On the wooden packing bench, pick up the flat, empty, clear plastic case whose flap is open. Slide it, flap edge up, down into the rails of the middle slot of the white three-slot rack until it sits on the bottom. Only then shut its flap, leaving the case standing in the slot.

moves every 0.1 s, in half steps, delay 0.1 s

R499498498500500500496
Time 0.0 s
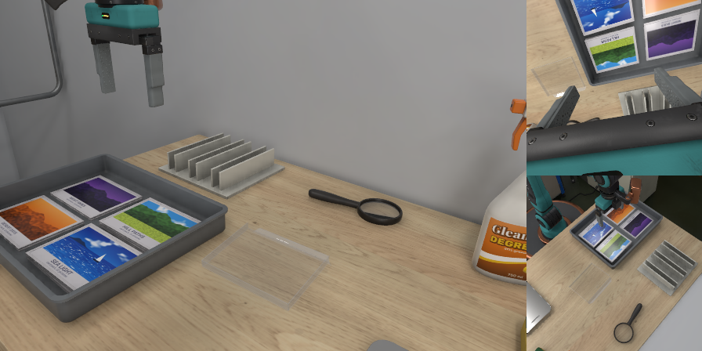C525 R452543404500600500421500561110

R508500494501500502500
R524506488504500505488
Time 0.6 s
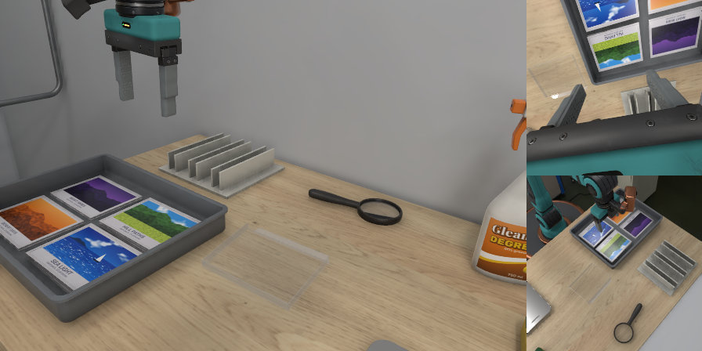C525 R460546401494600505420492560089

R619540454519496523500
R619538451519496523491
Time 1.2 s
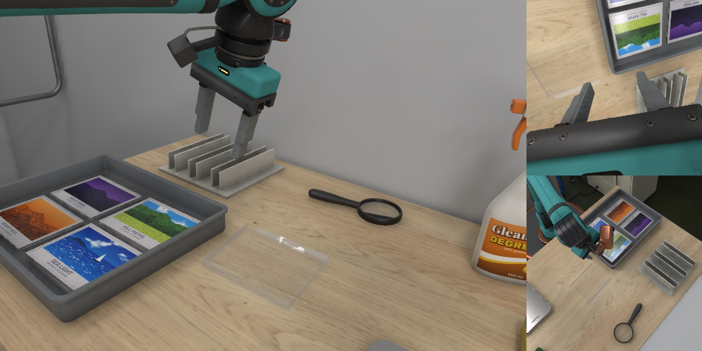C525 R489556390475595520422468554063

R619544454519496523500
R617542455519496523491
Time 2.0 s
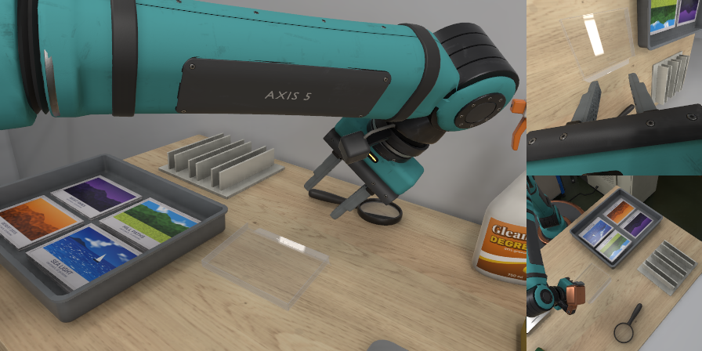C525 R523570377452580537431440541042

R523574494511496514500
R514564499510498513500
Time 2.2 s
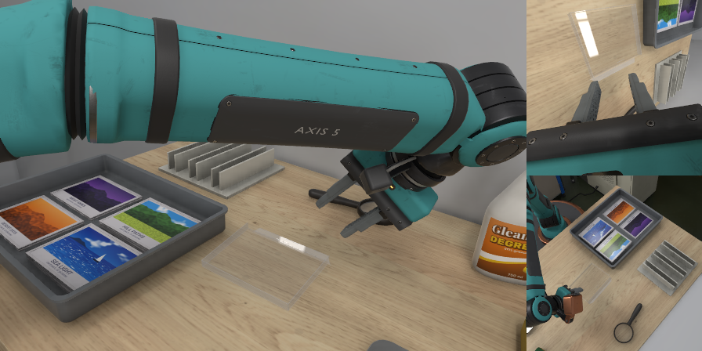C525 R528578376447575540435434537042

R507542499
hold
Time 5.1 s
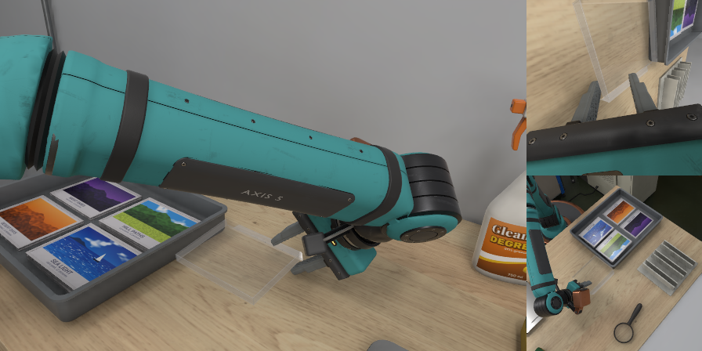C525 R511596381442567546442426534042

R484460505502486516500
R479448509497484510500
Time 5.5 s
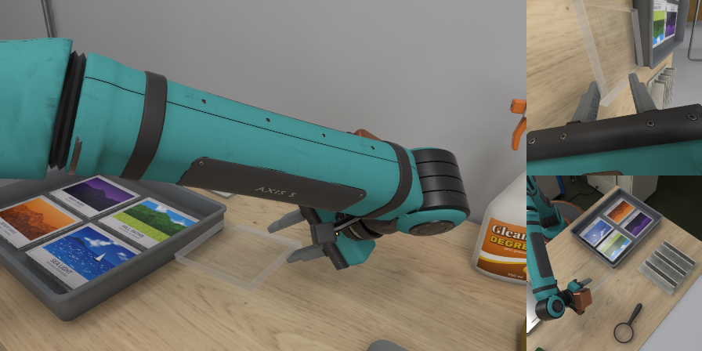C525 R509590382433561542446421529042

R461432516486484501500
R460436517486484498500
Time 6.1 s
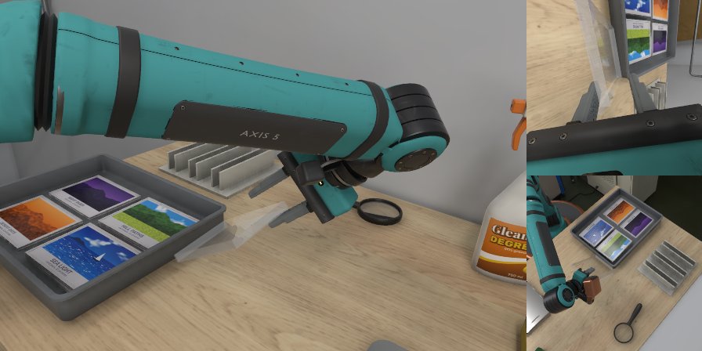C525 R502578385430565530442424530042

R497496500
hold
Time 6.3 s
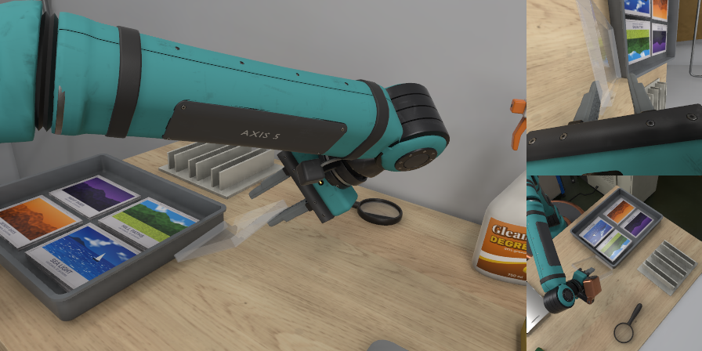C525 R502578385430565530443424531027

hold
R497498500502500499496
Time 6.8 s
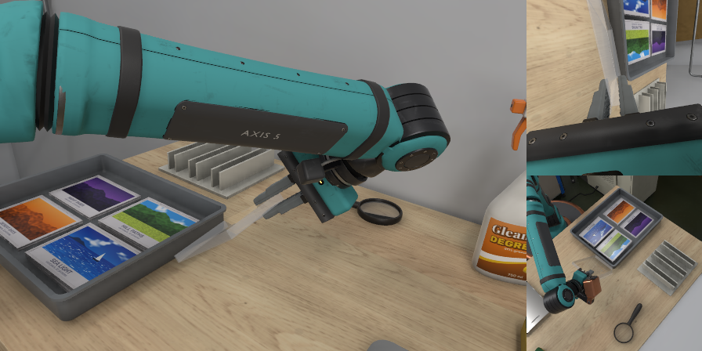C525 R502578385430564530443424531013

hold
R495476494502502493500
R493452485506506485500
R488416472511512476500
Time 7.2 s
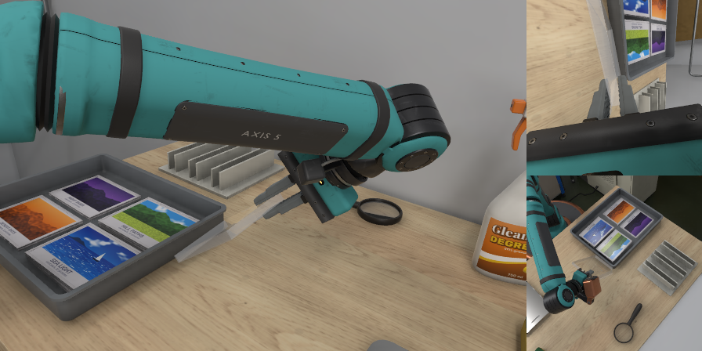C525 R502578385430565530443424531013

R483390465513516469500
R478382479515518465500
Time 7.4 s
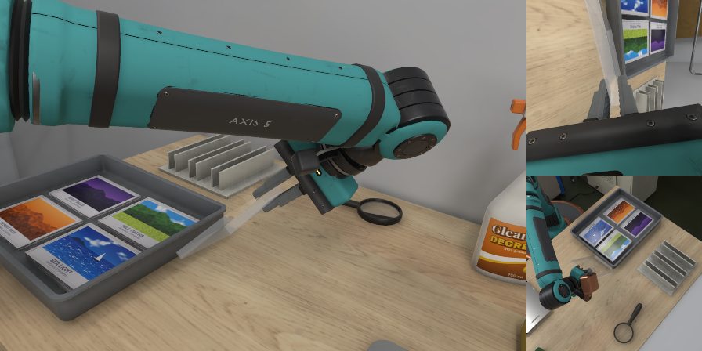C525 R502573383434568533440426530013

R473386501516520462500
R468404541517520461500
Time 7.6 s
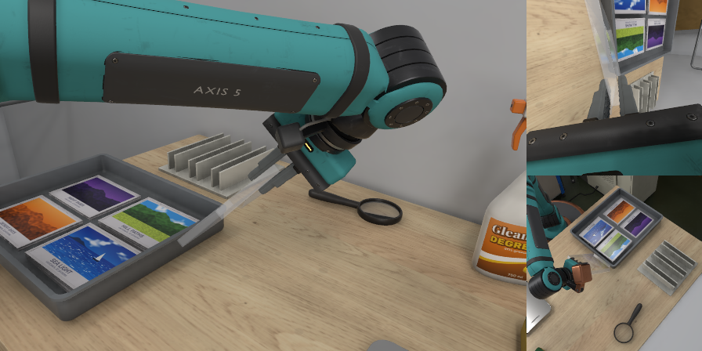C525 R500563381443572539434431530013

R466422573518522458500
R464442596519522457500
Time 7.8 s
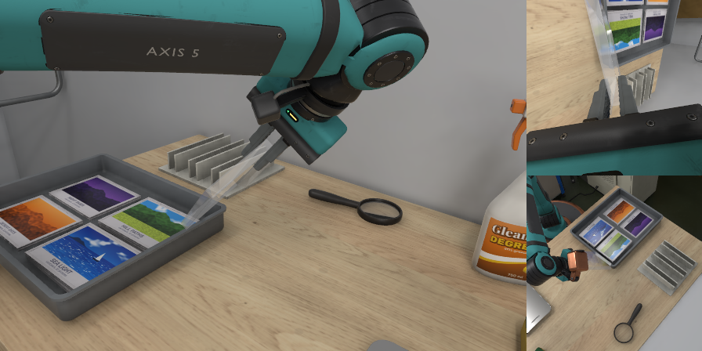C525 R498555382453576545429437531013

R461458605519524457500
R459470609521524455500
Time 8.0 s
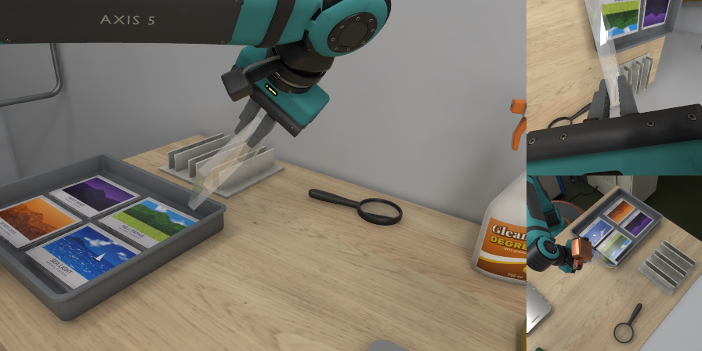C525 R496550389465578551424444533013

R458476611521524455500
R456482612521524455500
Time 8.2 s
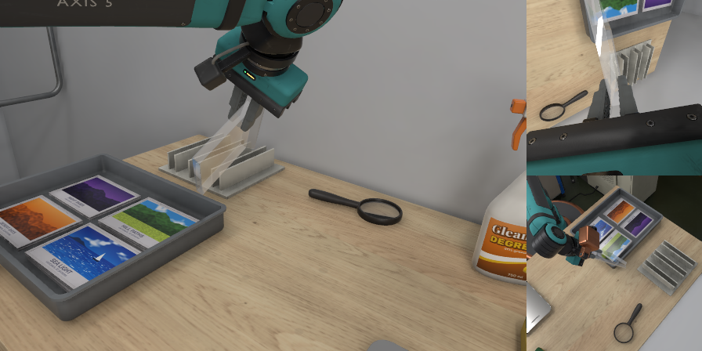C525 R493548398477579557420452535013

R455486613522522457500
R453496614522522457500
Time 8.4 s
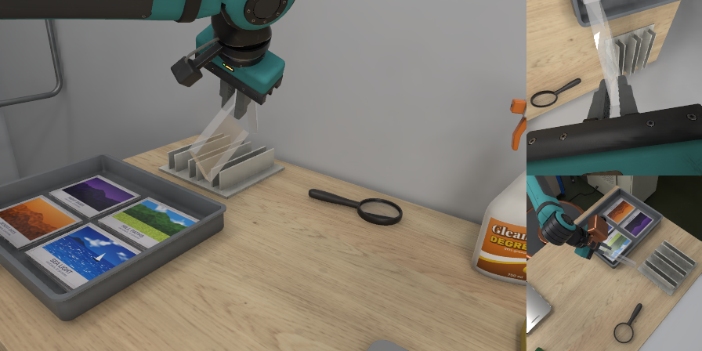C525 R491547405487578561417458537013

R453500617521522455500
R452508620521524455500
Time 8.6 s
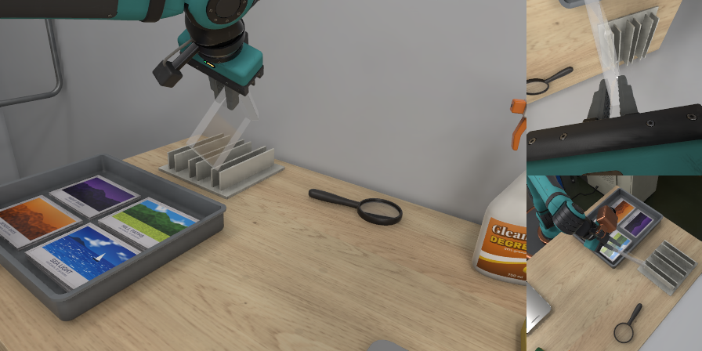C525 R486546416503575566415467541013

R455512623519524457500
R453522624519522457500
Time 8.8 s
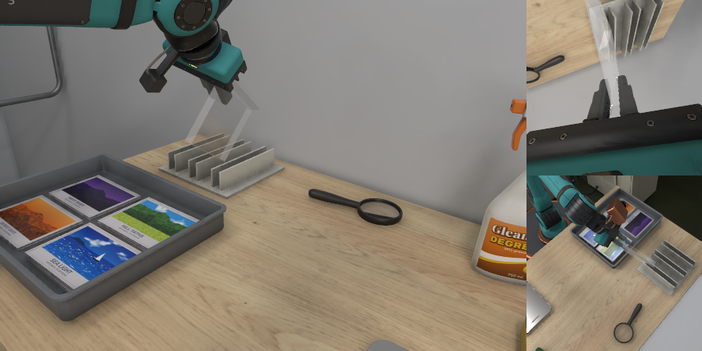C525 R483546425517570569414476545013

R452528623520520458500
R455530610518518462500
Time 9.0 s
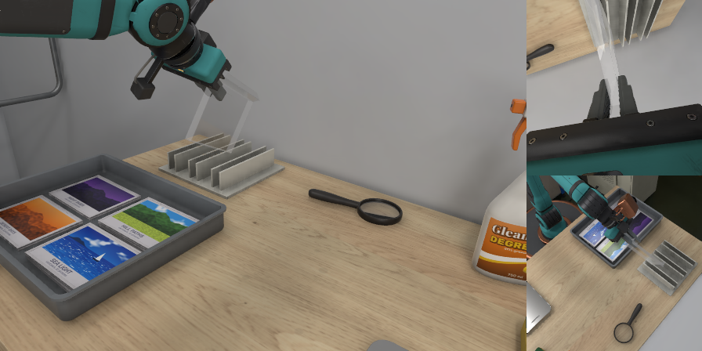C525 R480548435529564571415483550013

R461528592515514470500
R469526576511510476500
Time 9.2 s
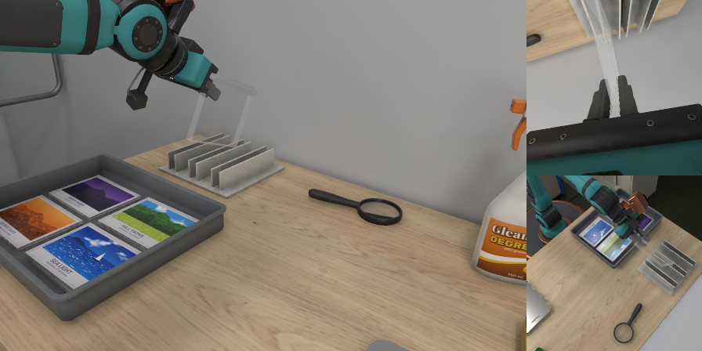C525 R476550444540557572417490554013

R472524568511508478500
R476522560511508481500
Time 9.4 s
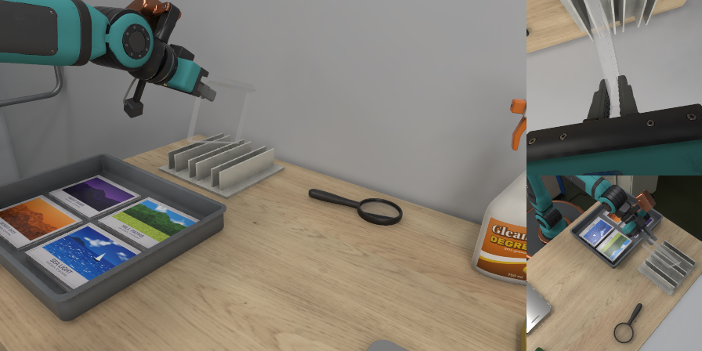C525 R474553450547551572418495557013

R477522554509508483500
R479520547509506485500
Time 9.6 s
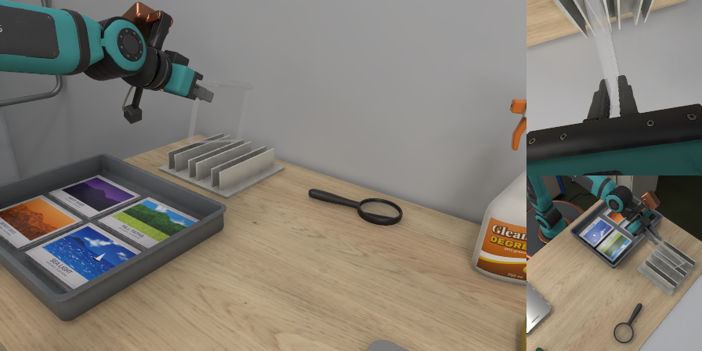C525 R472554455551547572419498559013

R485512532
hold
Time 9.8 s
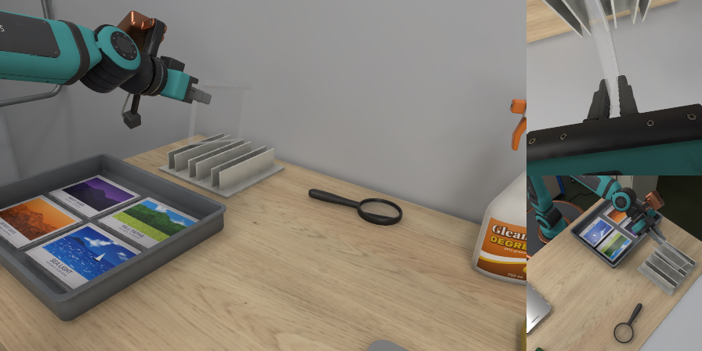C525 R470557460555543572420500561013

hold
R500498500
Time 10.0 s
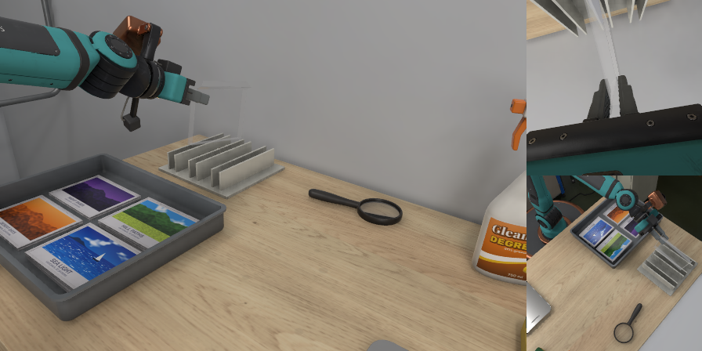C525 R469557462556541572421501561013

hold
hold
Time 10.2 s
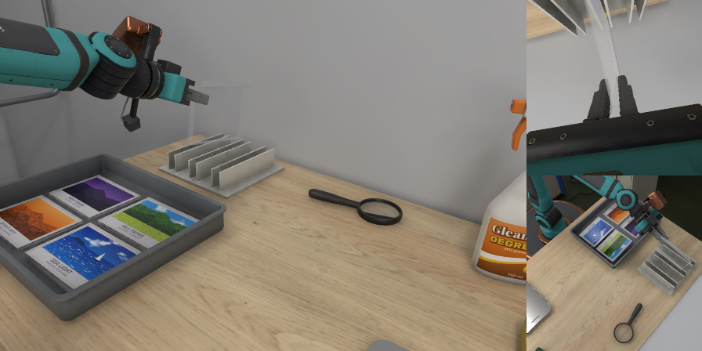C525 R469557462556541572421500561013

hold
hold
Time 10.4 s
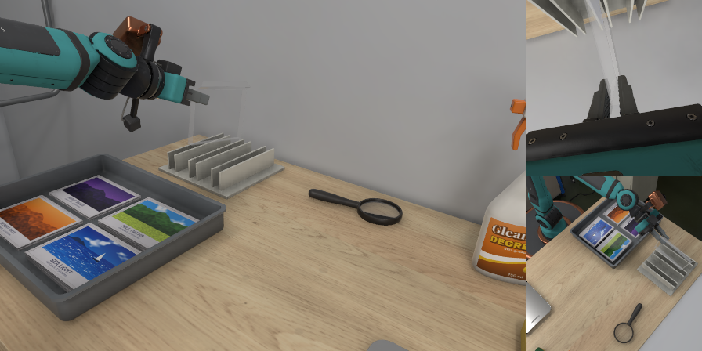C525 R469558462556541572421500561013

R502496496
hold
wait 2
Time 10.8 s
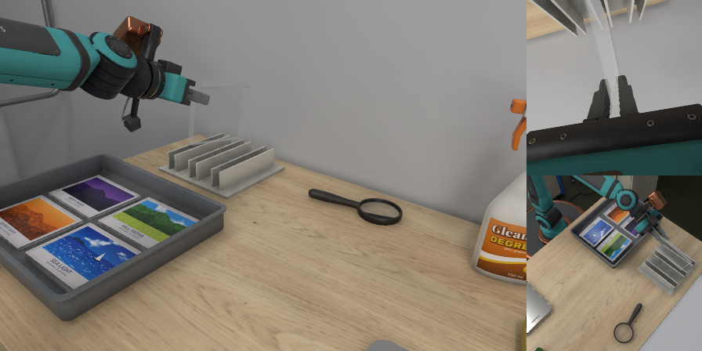C525 R470557462556541572421500561013

R500498497
R502500496
R505506496500502500500
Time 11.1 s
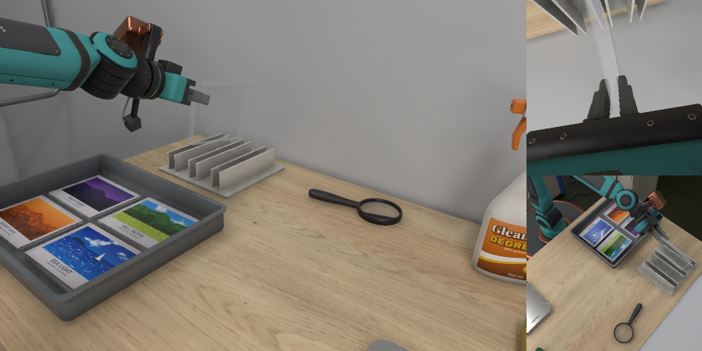C525 R470557462556541572421500561013

R505518496
R503530498
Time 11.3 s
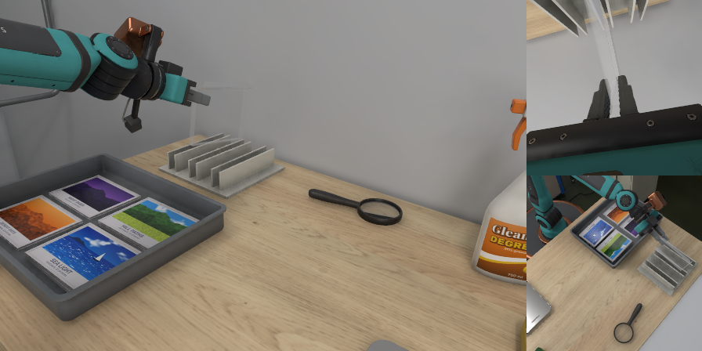C525 R470558462556541572421500561013

R502544499
R500552497
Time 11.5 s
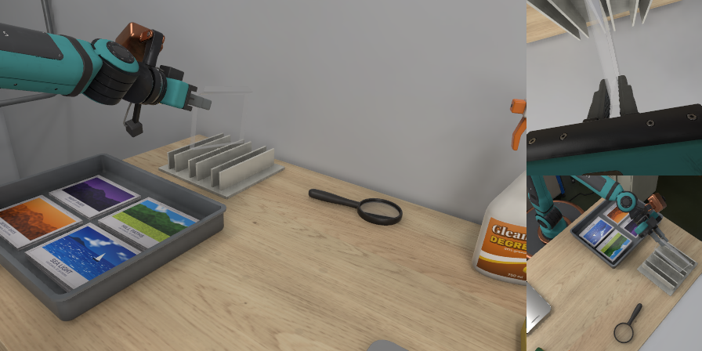C525 R470561462556541572421501562013

R500552497
R500546497
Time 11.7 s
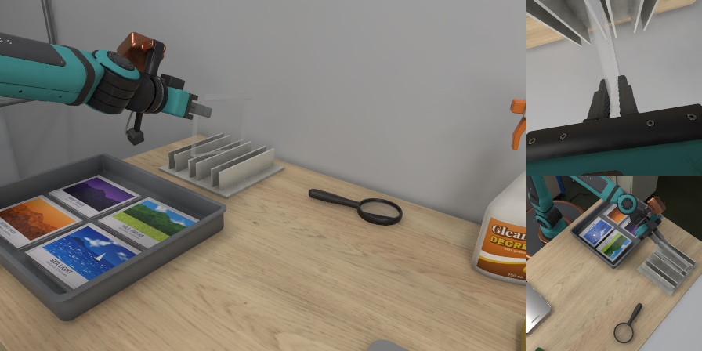C525 R471565462556541572421501562013

R499540496
R495534494
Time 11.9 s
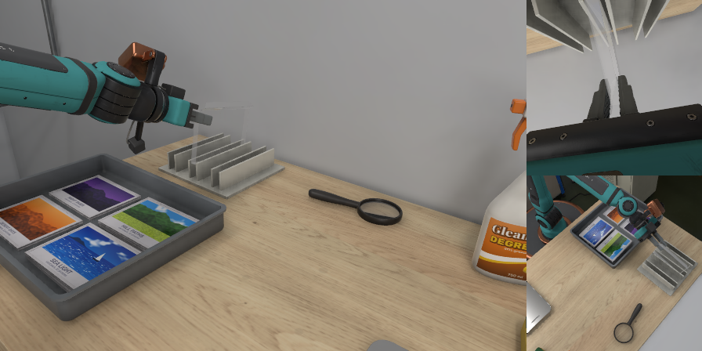C525 R471569462556541572421501562013

R494534492
R494534492
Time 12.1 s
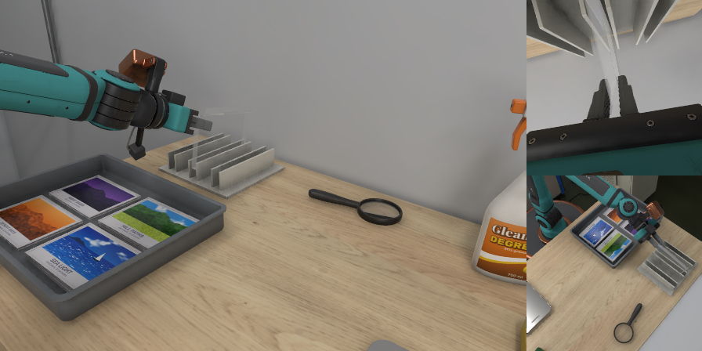C525 R471571462556541572421500562013

R495530494
R498524494
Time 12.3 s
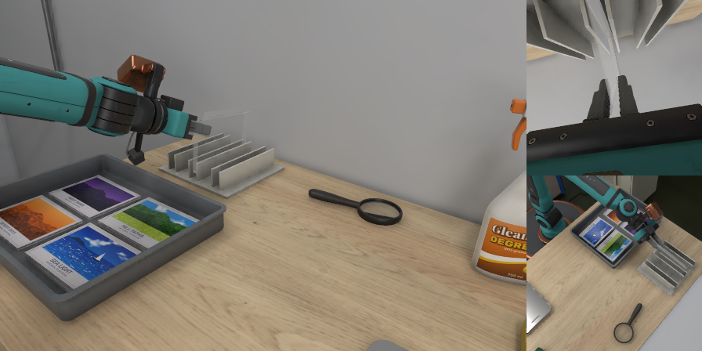C525 R470574461557540572421501562013

R499514496498500501507
R500506497498500501505
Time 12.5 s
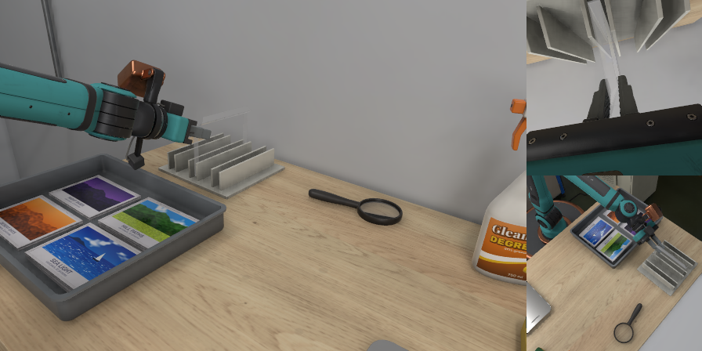C525 R470576461557540572421501562013

hold
R499500498500500500500
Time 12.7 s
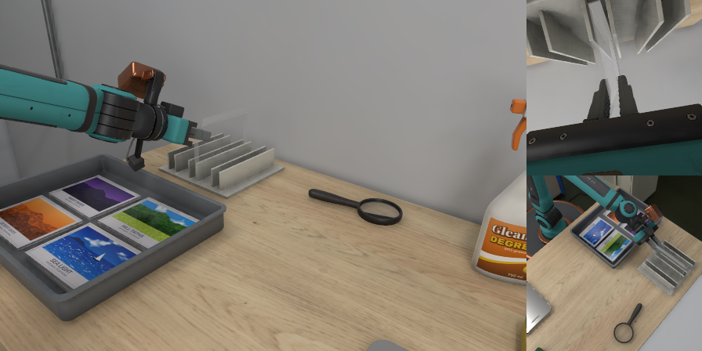C525 R470577461556541572421501562013

hold
hold
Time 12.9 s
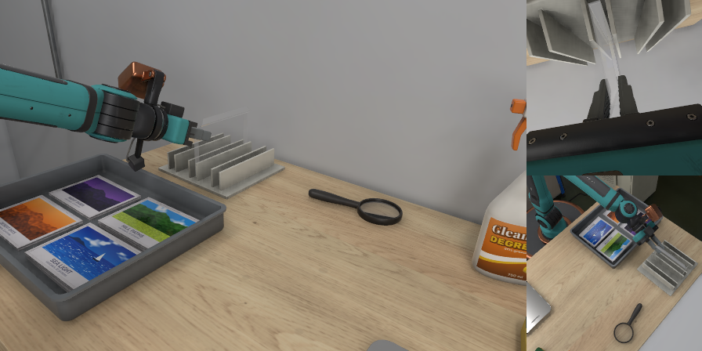C525 R470577461556540572421501562013

hold
hold
hold
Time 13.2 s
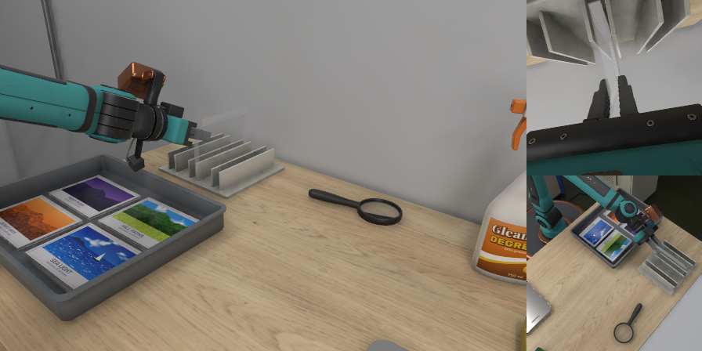C525 R470577461557540572421501562013

hold
hold
R500500497
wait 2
R499500498
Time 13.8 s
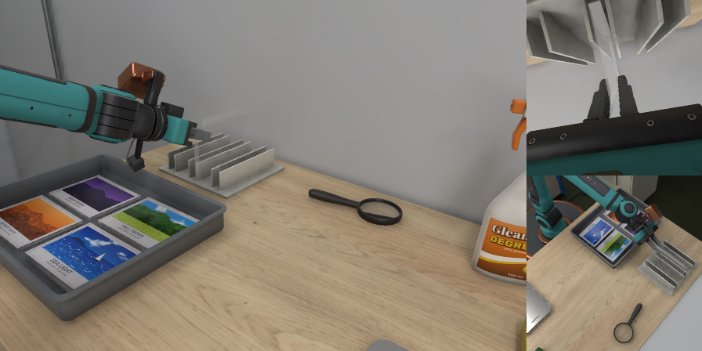C525 R470577461557540572421501562013

hold
hold
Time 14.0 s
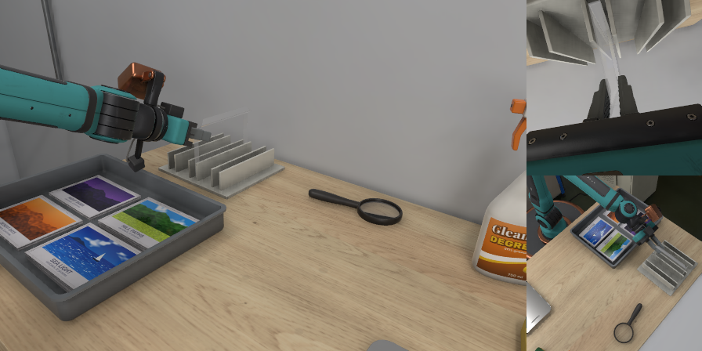C525 R470577461556540572421501561013

R499500498500500500537
hold
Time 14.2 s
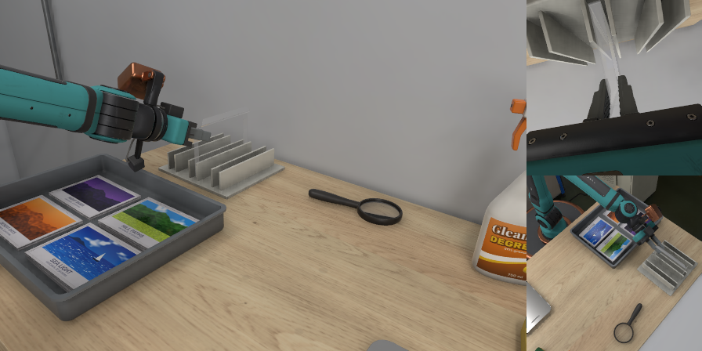C525 R470577461557540572421501562013

hold
hold
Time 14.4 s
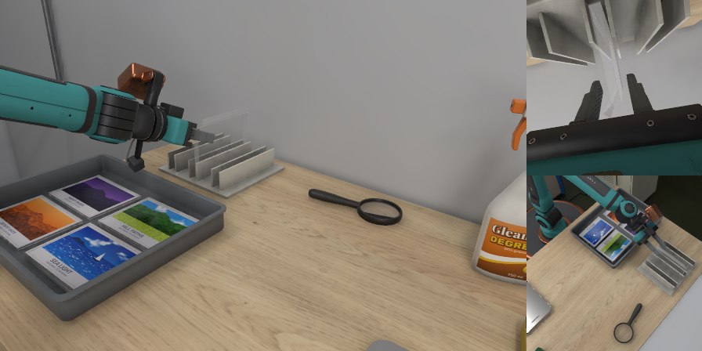C525 R470577461557540572421501562047

R500498497
hold
R508490507
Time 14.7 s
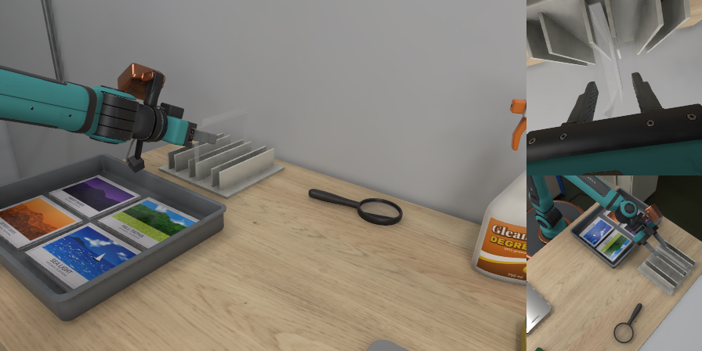C525 R470577461557540572421501562050

R520474525
R520464541
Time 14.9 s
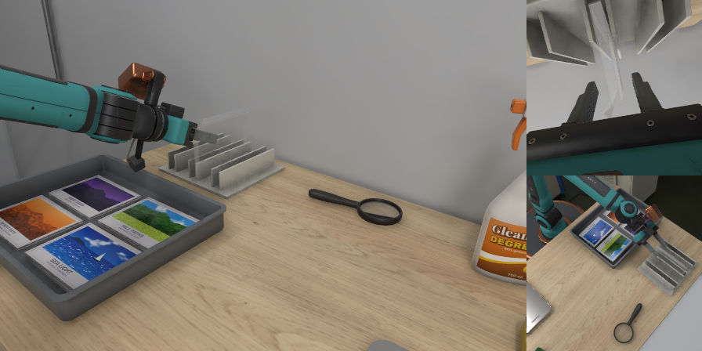C525 R470577461557540572421501562050

R503462546
R484460541
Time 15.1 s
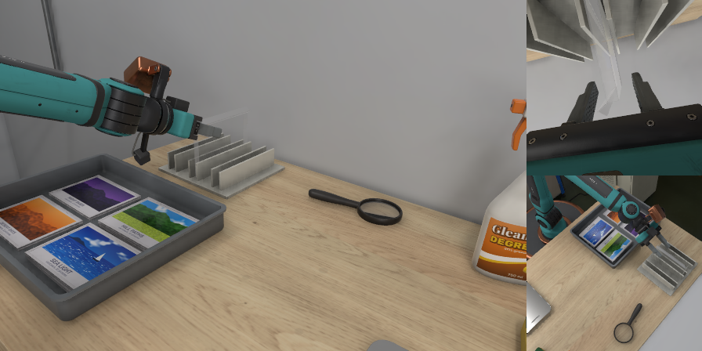C525 R472574465557541572421501562050

R474452531
R470454524
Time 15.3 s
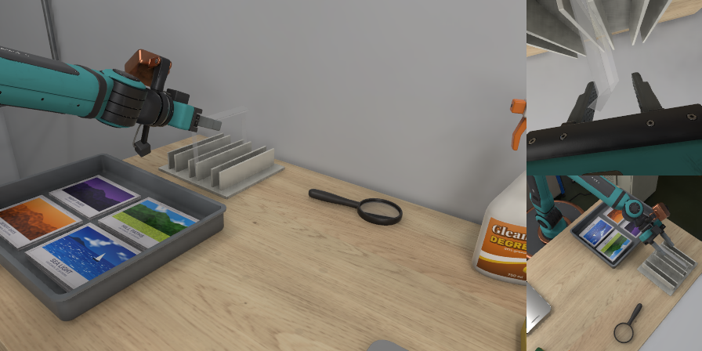C525 R471571468557540572421501562050

R471466521
R471482518
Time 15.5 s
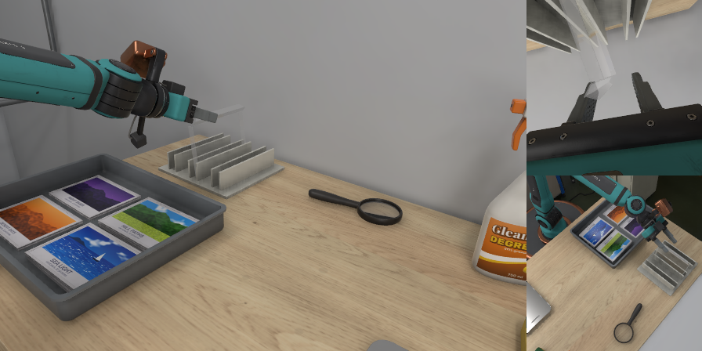C525 R468568470557540572421501562050

R471500518
R477510516
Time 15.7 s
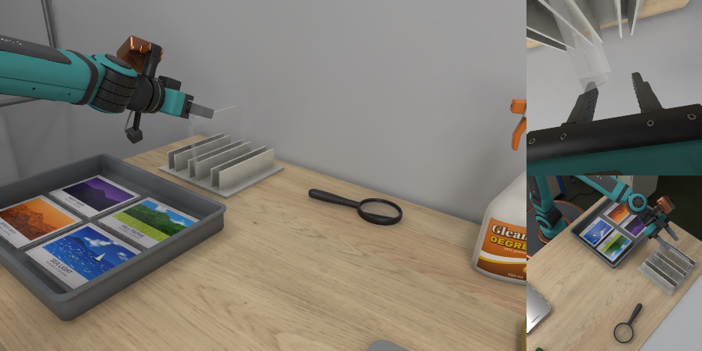C525 R466567472557540572421501562050

R486516508
R497516500
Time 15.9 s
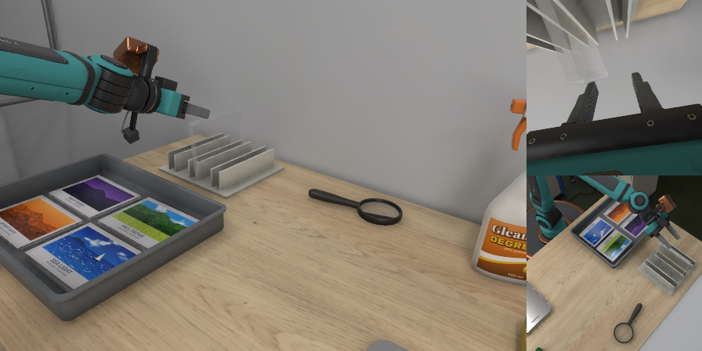C525 R464568473557540572421501562050

R505510493
R513506490
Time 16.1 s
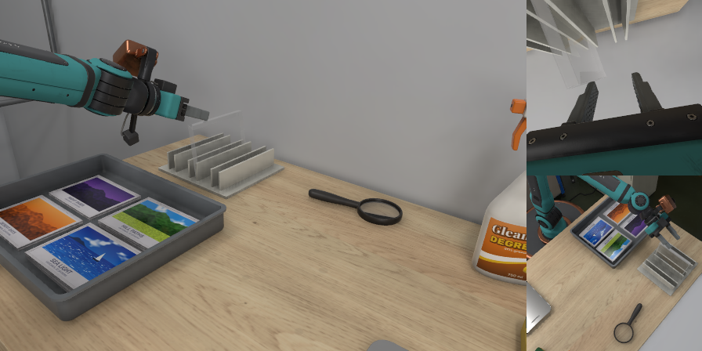C525 R464569473557540572421501562050

R519504485
R519504485
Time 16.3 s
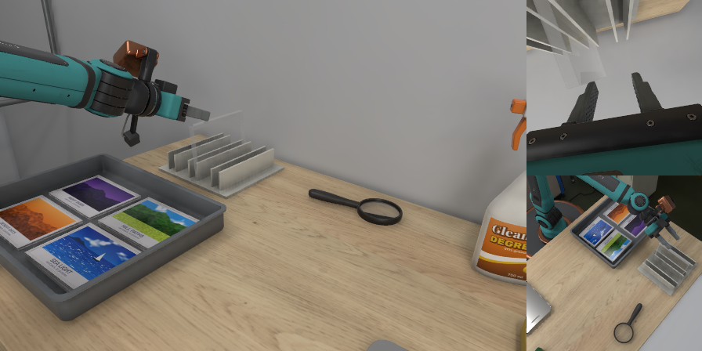C525 R465569473557540572421501561050

hold
hold
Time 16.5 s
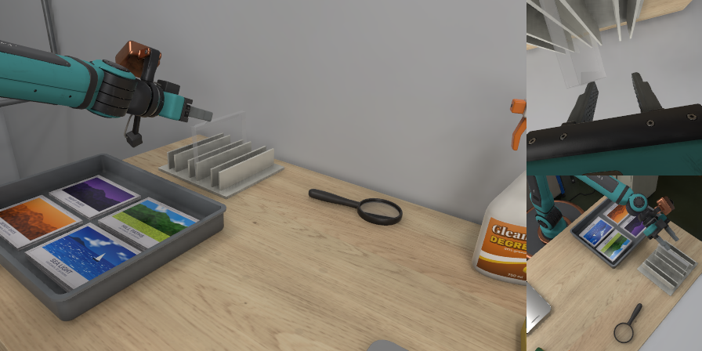C525 R466569472557540572421501561050

hold
hold
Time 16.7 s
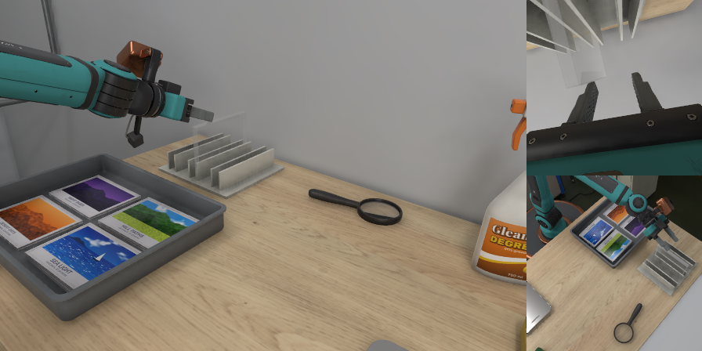C525 R467569471557540572421501561050

R500492497
R498480497500500503506
R488458482
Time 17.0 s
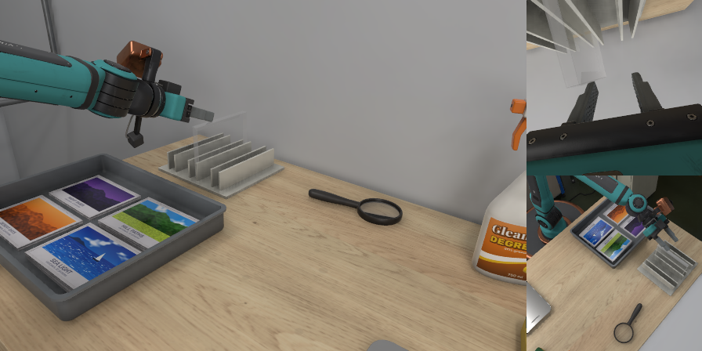C525 R467569471557540572421501562050

R474438464500500503511
R459422446500500500500
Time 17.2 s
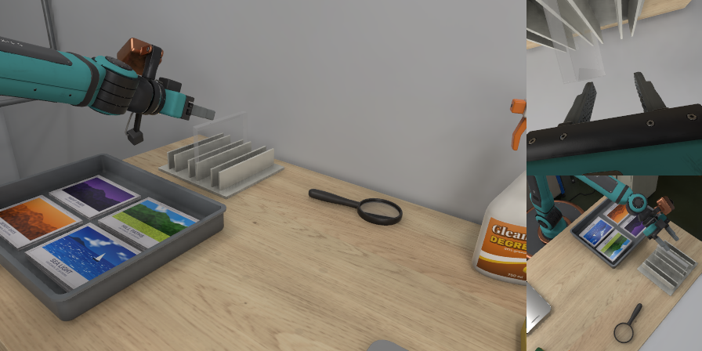C525 R467567471557540572421501562056

R452414436500500500505
R450422437
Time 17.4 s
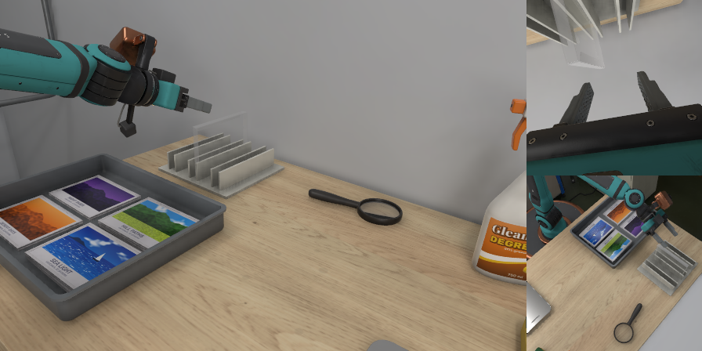C525 R464561467556541572421501562065

R456434445
R470456462
